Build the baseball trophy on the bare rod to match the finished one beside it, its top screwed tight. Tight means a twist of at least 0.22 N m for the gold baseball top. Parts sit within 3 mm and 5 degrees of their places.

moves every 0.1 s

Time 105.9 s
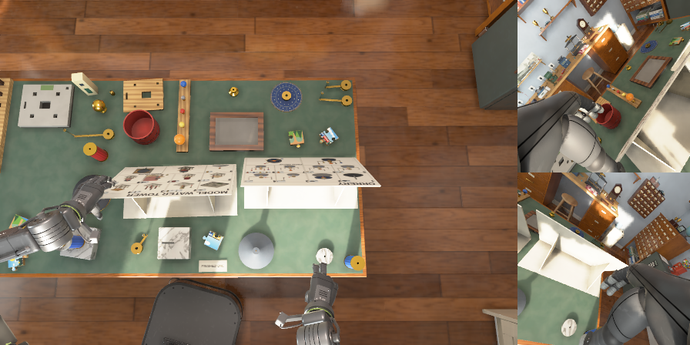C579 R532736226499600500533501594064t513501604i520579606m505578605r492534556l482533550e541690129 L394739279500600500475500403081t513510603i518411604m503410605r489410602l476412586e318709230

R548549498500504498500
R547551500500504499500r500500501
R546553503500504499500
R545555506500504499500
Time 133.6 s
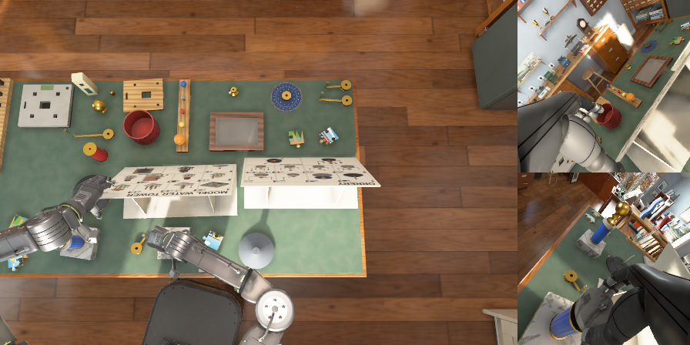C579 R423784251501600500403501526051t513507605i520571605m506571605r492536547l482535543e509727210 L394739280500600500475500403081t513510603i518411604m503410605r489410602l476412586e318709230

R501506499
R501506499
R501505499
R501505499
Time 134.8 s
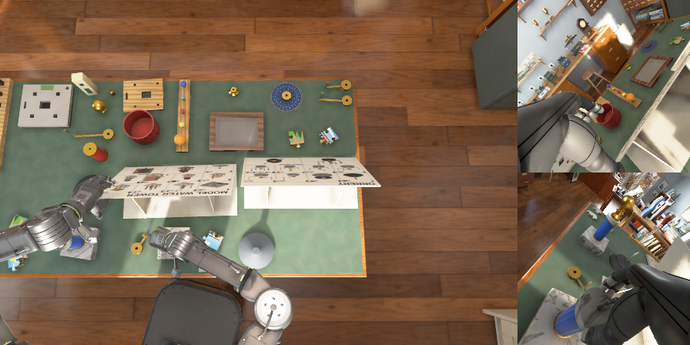C579 R423790251501600500403501526051t513507605i520571605m506571605r492536547l482535543e508730209 L394739280500600500475500403081t513510603i518411604m503410605r489410602l476412586e318709230

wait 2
Rt500513499i499493500m500494499
R501500499t500501500i500499500m500499500
Rt500499500i500501500m500501500
Rt500499500i500502500m500501500
R501497499t500498500i500502500m500502500
R501493499t500498500i500502500m500503500
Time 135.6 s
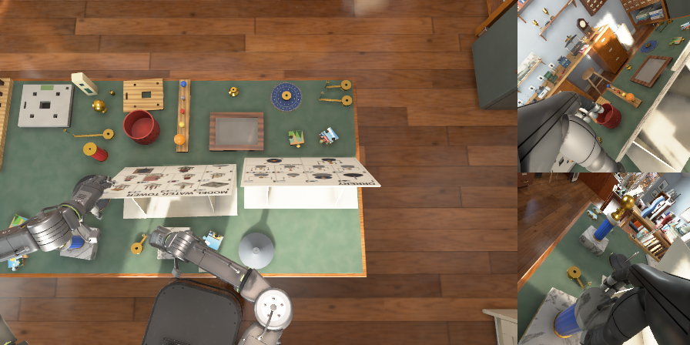C579 R423790251501600500403501526056t513505605i520574605m506573605r492536547l482535543e508730209 L394739280500600500475500403081t513510603i518411604m503410605r489410602l476412586e318709230

R501484499t500492500i500507500m500508500r500499502l500500501e502489501
R501473498t500492500i500508500m500508500r500498505l500498504e502484502
R502459498t499494500i500505500r500500504l500499503e505477501
R502447498r500500503l501498504e506474500
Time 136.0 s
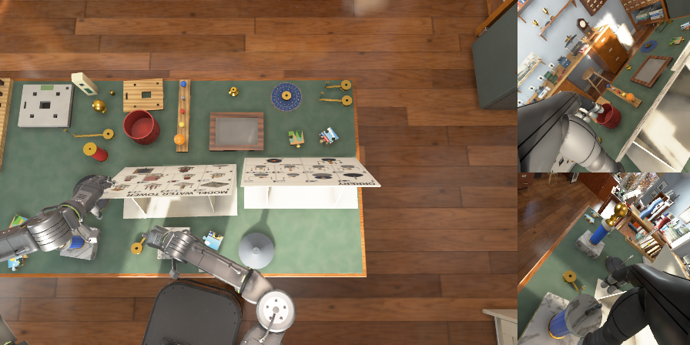C579 R423780251501600500403501526072t513497605i520581606m506581605r492535551l481534546e509725210 L394739280500600500475500403081t513510603i518411604m503410605r489410602l476412586e318709230

R502440498r500500502l500500502e505471500
R502438499e504469500
R502439499r500500502l500500501e503470499
R501442498l500500501e501472499
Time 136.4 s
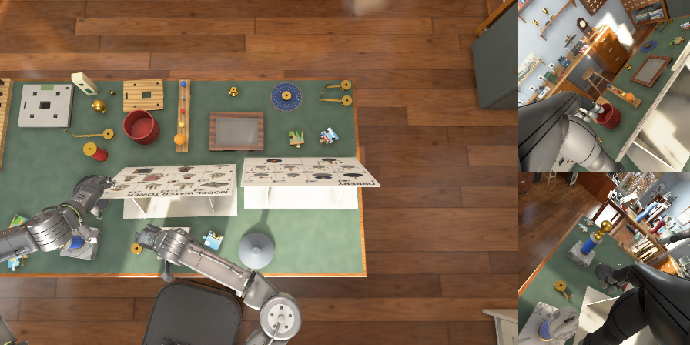C579 R424762251501600501403501526072t513496605i520581606m506582605r492534553l481534548e511715209 L394739280500600500475500403081t513510603i518411604m503410605r489410602l476412586e318709230

R500452499r500500502l501499502e500477499
R500464499
R500479499
R500490499
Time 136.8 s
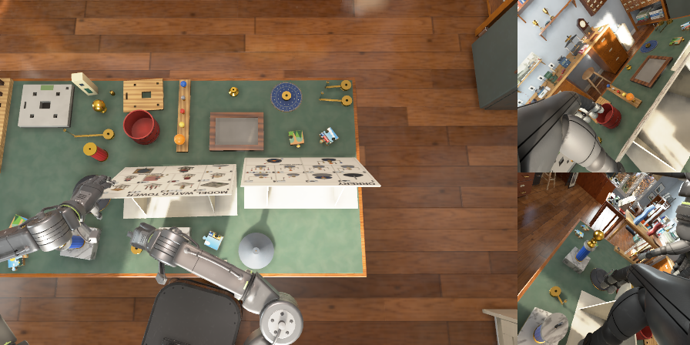C579 R424748251501600500403501526072t513496605i520581606m506582605r492534555l482533550e510708209 L394739280500600500475500403081t513510603i518411604m503410605r489410602l476412586e318709230

hold
R501499499
hold
hold
B502499498
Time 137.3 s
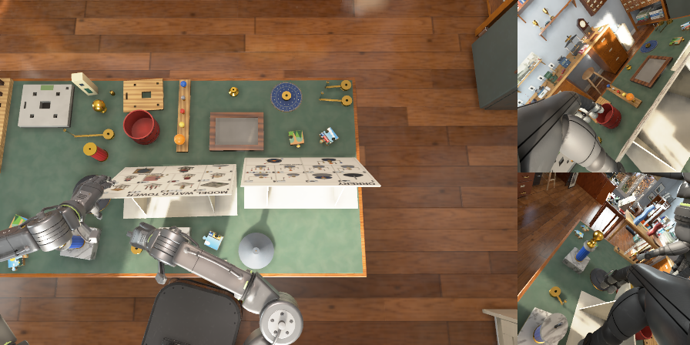C579 R424748251501600500403501526072t513496605i520581606m506582605r492534555l482533550e510708209 L394739280500600500475500403081t513510603i518411604m503410605r489410602l476412586e318709230

B507497494
B515493488
B523489481
B530485474
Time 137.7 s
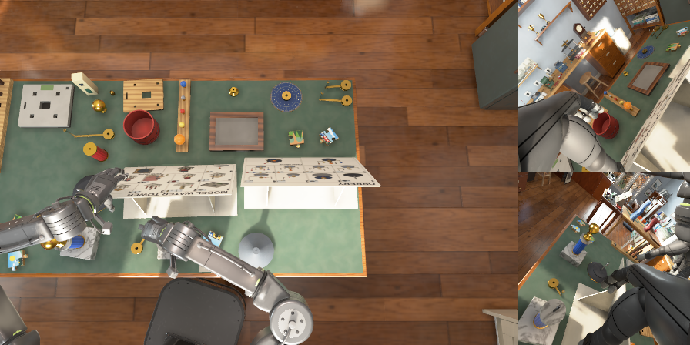C579 R434748257501600500405501530072t513496605i520581606m506582605r492534555l482533550e517708211 L405739286500600500470500405081t513510603i518411604m503410605r489410602l476412586e326709239

B536482468
B542480464
B546478461
B549475458
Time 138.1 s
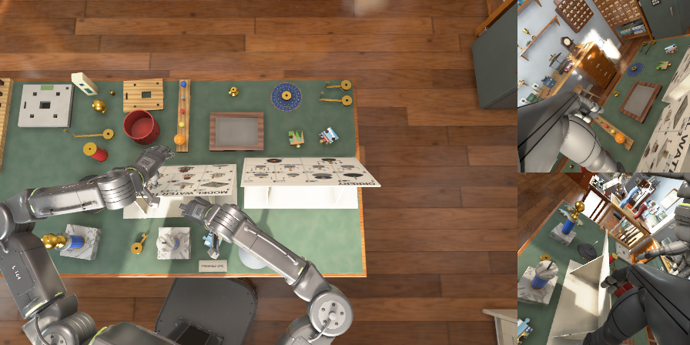C579 R457748268501600500408501539072t513496605i520581606m506582605r492534555l482533550e537708214 L432739300500600500461500408081t513510603i518411604m503410605r489410602l476412586e350709262

B551474455
B553474454
B552474455
B551474456
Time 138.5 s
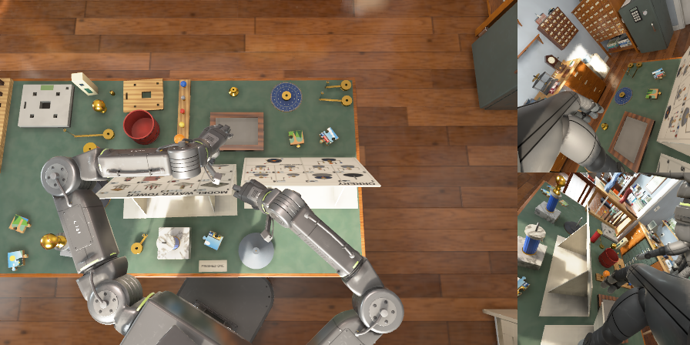C579 R492748280501600500414501551072t513496605i520581606m506582605r492534555l482533550e563708215 L471739315500600500449500414081t513510603i518411604m503410605r489410602l476412586e384709288

B548476458
B544478462
B539481466
B534484471
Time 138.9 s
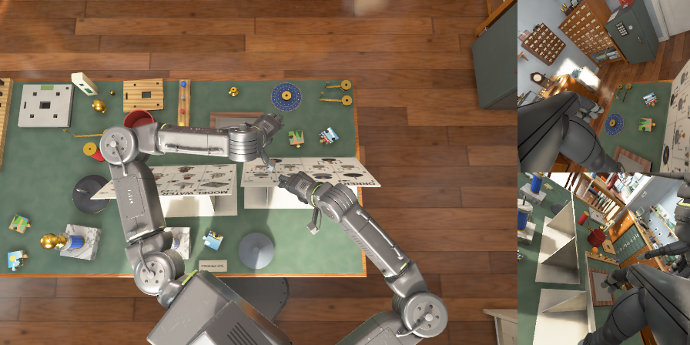C579 R526748286501600500422501562072t513496605i520581606m506582605r492534555l482533550e586707213 L509739324500600500438500421081t513510603i518411604m503410605r489410602l476412586e416709307

B527487477
B520490483
B512494489
hold
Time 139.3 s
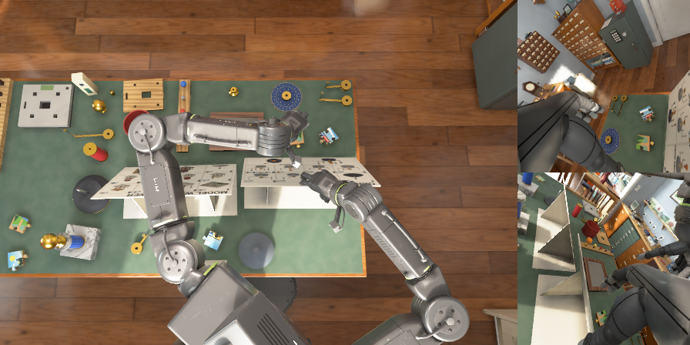C579 R538748287500600500424501566072t513496605i520581606m506582605r492534555l482533550e596707211 L523739325499600500435500424081t513510603i518411604m503410605r489410602l476412586e432709314

R497499498500500500500
hold
hold
hold
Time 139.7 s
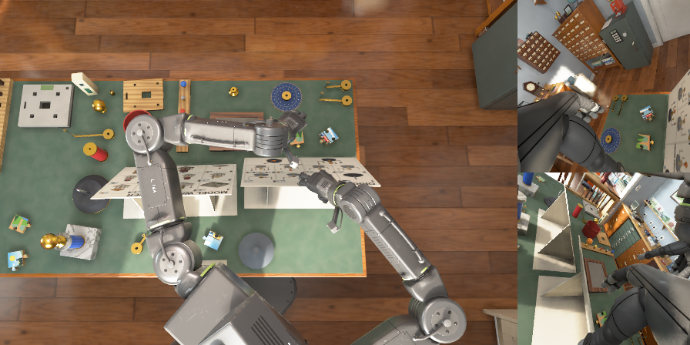C579 R536748287501600500424501565072t513496605i520581606m506582605r492534555l482533550e596708211 L522739325500600500435500424081t513510603i518411604m503410605r489410602l476412586e432709314

hold
hold
hold
hold
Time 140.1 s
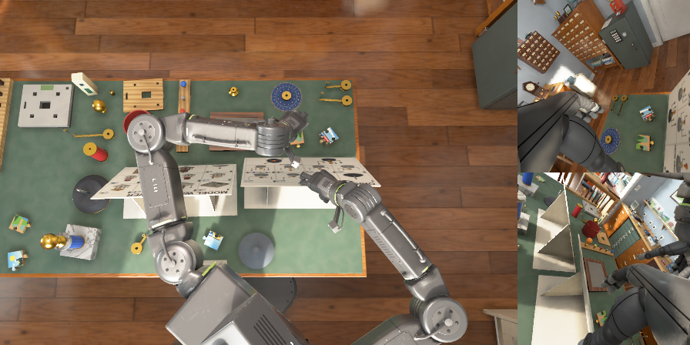C579 R537748287500600500424501565072t513496605i520581606m506582605r492534555l482533550e596708211 L522739325500600500435500424081t513510603i518411604m503410605r489410602l476412586e433709314

hold
Li501500500r500509501l500502501
Lm501500500r500536496l502520506
Li502500500m502500500r502554473l505545497
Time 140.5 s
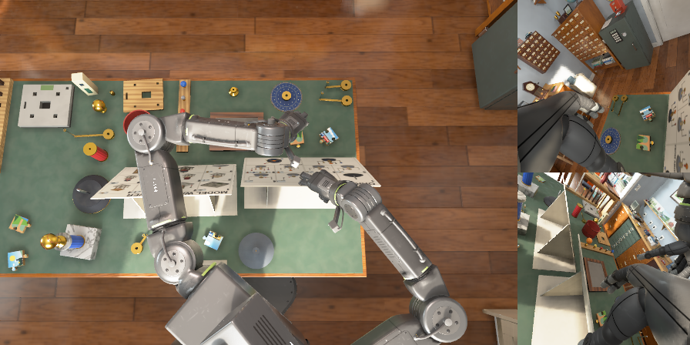C579 R537748287500600500424501565072t513496605i520581606m506582605r492534555l482533550e596708211 L522739326500600500435500424081t513510603i519411604m504410605r489434602l477425591e433709314

Lr502544457l506551473
Lr502520462l504533460
hold
Ll500500488
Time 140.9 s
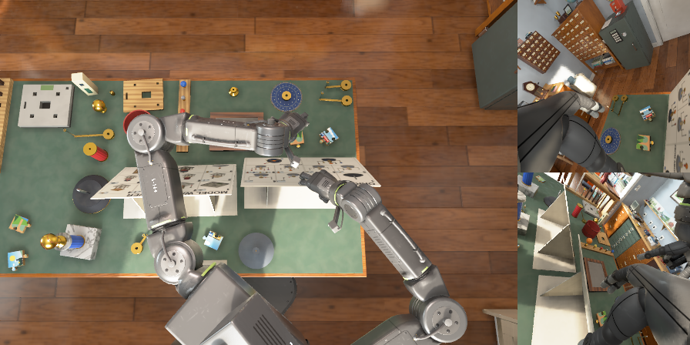C579 R537748287501600500424501565072t513496605i520581606m506582605r492534555l482533550e596708211 L522739325500600500435500424081t513511603i520411604m505410605r491467559l482468553e433709314

Lr500500498l500499497
R502495497500502500500 L496494500500499500500r500500498l500500498
R506487494500505500500 L488486503500497500500e490486496
R512477487500509500500 L477474508500494500500r500500498e482476492
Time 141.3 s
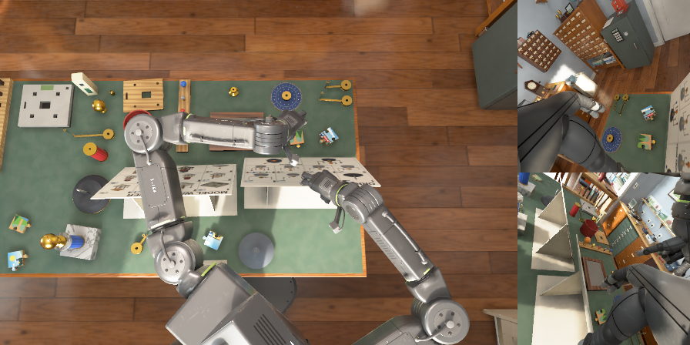C579 R538747286500600500426501567072t513496605i520581606m506582605r492534555l482533550e597707210 L521738326500600500436500424081t513511603i520411604m505410605r491467557l482468551e431708314

R517470479500513500500 L467465514500491500500i500501500r500499498e473469487
R522467472500515500500 L460470523500490500500t500494501i500509501m500506500e470476485
R526470467500516500500 L458485532500489500500t500489501i500514501m500512500e470490486
R530475466500517500500 L461507538500489500500t500489501i500514501m500512500
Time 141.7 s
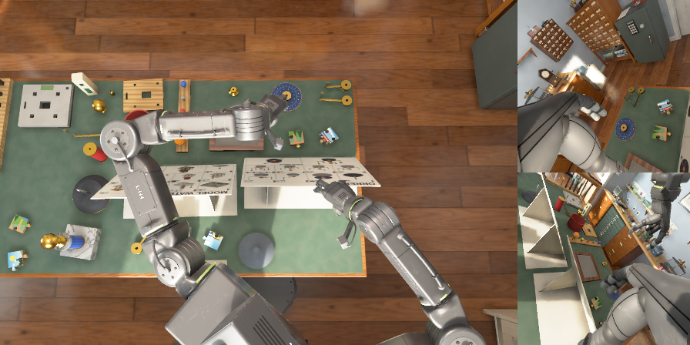C579 R546735277500600500440500580072t513496605i520581606m506582605r492534555l482533550e601700200 L507729335500600500446500416070t513503604i520422605m505419605r492466555l482468550e421700309

R533481465500517500500 L467527539500488501500t500489500i500505500m500512500
R535486464499517500500 L473541537501488501500t500495500i500503500m500505500
R537490462499517500500 L478548535501488501500t500495500i500502500m500504500
R537493461499517500500e507499448 L481552533501489500500t500490500i500506500m500504500l500499499
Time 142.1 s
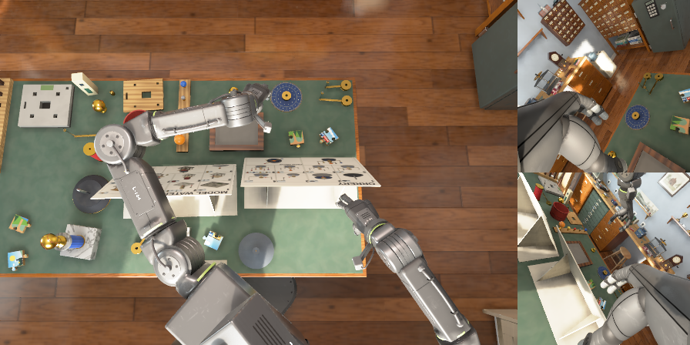C579 R558731265500600500457500590072t513496605i520581606m506582605r492534555l482533550e605699183 L498742348500600500458500409055t513495605i520428606m505427605r492466555l482468550e415705307

R537495461500517500500 L482554533501489500500t500498500i500501500m500501500
R537497461500517500500 L482555533501489500500t500491500i500504500m500505500r500500499
R537498461499517500500 L482556534501489500500t500503500i500498500m500499500r500501500l501500500
R538498460499517500500 L483557533501489500500r500500501
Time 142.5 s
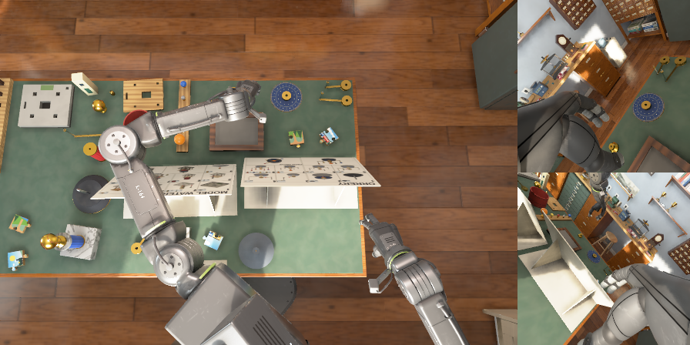C579 R570730253500600500476500597072t513496605i520581606m506582605r492534555l482533550e606700165 L492761360500600500470500405047t513489605i520430606m505430605r492466555l482467550e415710307

R537499460499517500500 L483556532501489500500r500500501
R536500460499517500500 L483554532501488500500e515511507
R535500461499516500500 L483552532501488500500e519510510
R535500461499516499500 L484552533501488500500t500501500
